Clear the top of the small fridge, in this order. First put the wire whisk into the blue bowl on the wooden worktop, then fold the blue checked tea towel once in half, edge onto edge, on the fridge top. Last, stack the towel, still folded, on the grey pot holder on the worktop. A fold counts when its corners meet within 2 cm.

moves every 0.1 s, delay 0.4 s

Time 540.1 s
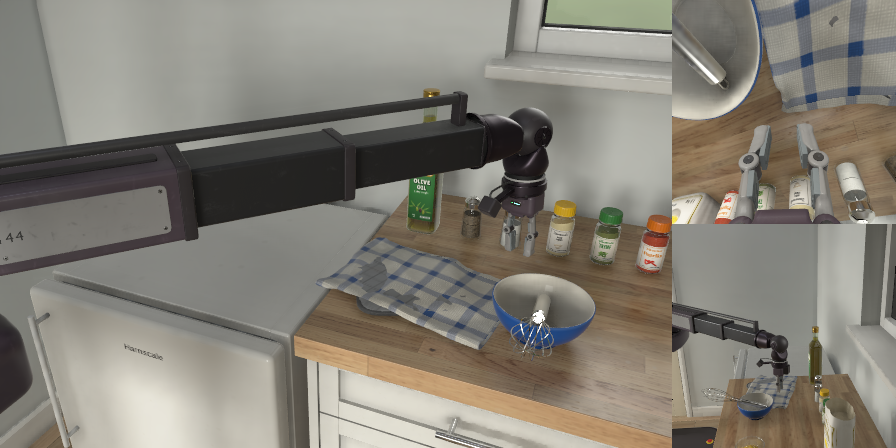C527 R577620477505600495431507572022e551571469

hold
R493500504500500501505
R484500509
R475500514
R468500518501499500505
R462500522501499501500
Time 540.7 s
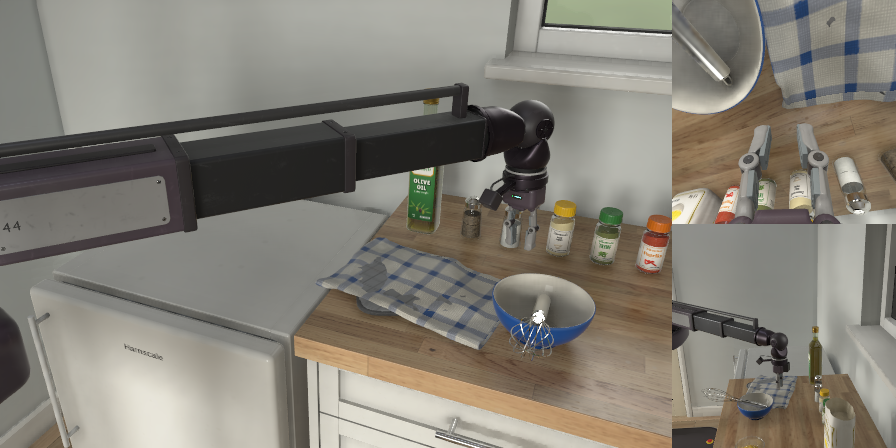C527 R577619477504600495431507572022e550571469

R459500523501499501506
R458500524501499501500
R458500524501499501505
R458500524501499502500
R458500524502500502505
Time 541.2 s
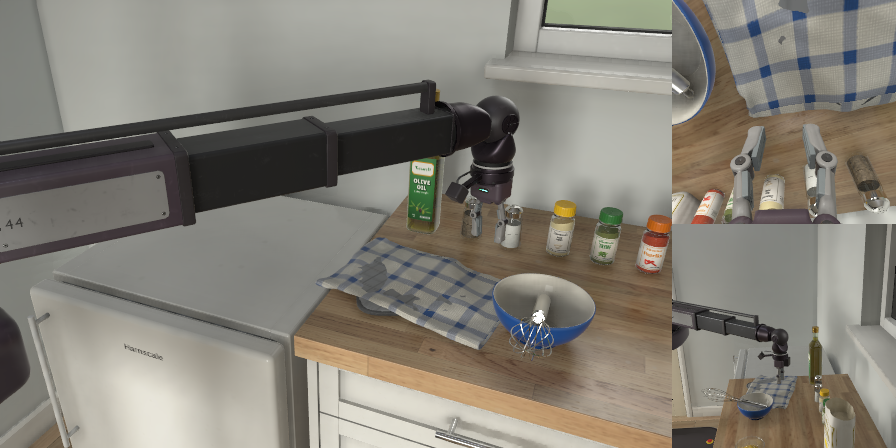C527 R561619486503600496430505571033e534571477

R459500523
R460500522501499501504
R464500520501499501500
R469500517
R477500513501500501500
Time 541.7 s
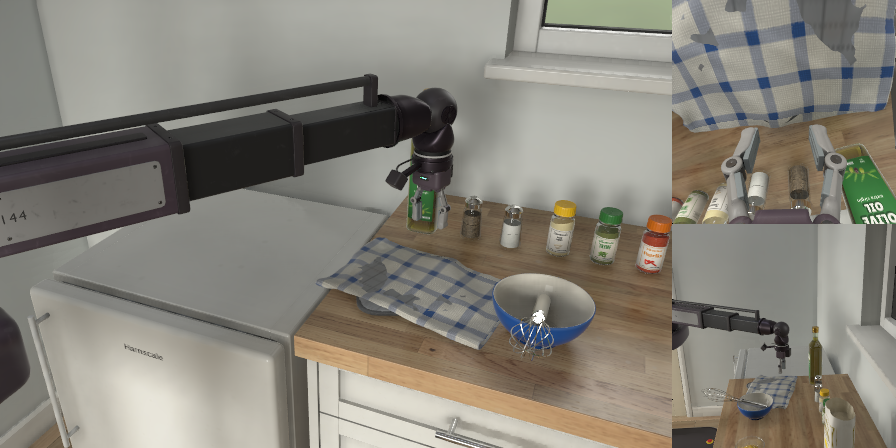C527 R538620499501600498429502570045e513571487

R484500509
R491500505
R497500501500499500504
R500500500
hold
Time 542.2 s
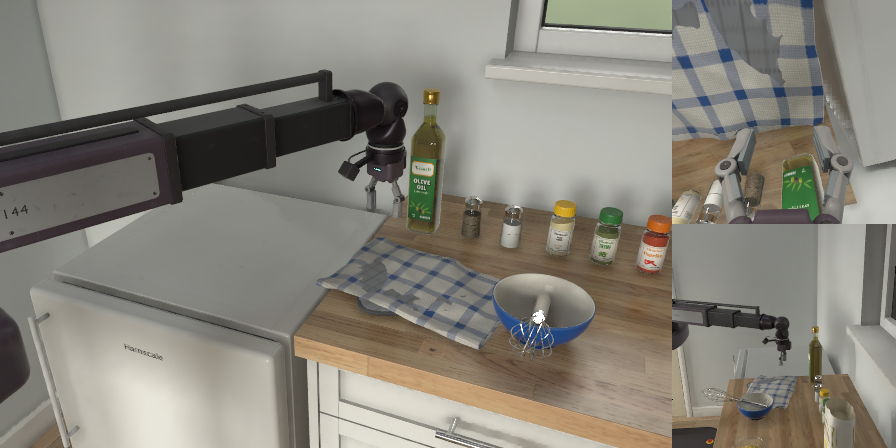C527 R521619508500600499428501570048e500571493

hold
hold
hold
hold
R500500500500500500503
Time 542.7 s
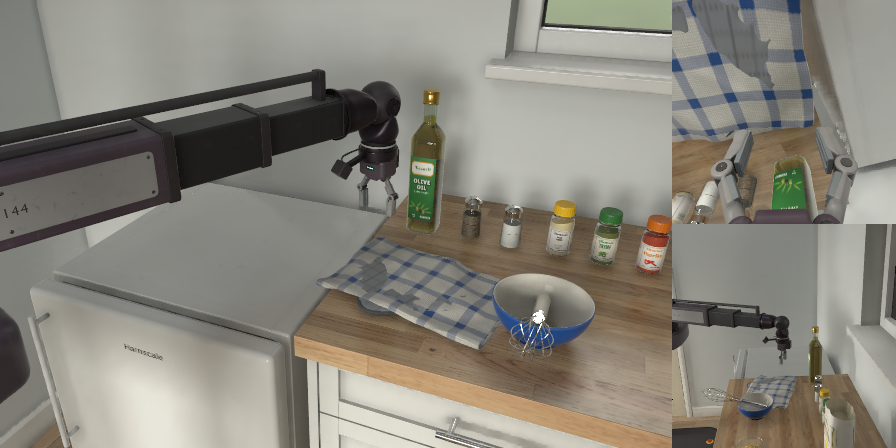C527 R520620509500600499428500569052e499571493

hold
hold
hold
R500500500500500500503
R500500500500500500503
R500500500500500500495
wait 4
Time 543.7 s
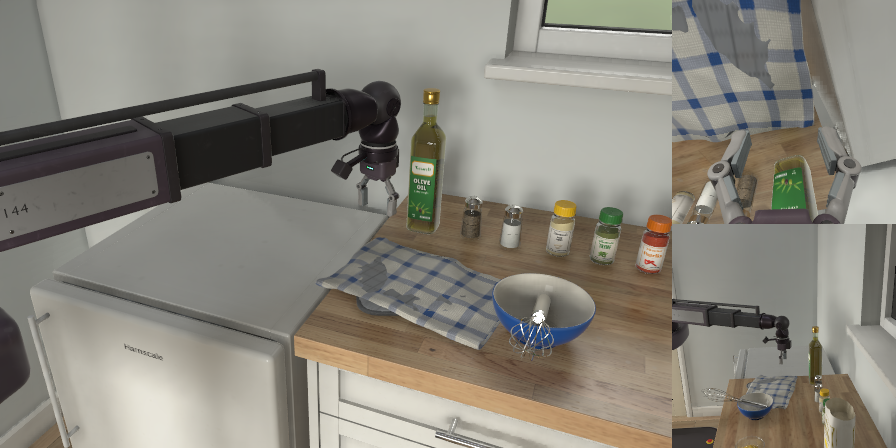C527 R520620509500600499428500569055e499571493

hold
hold
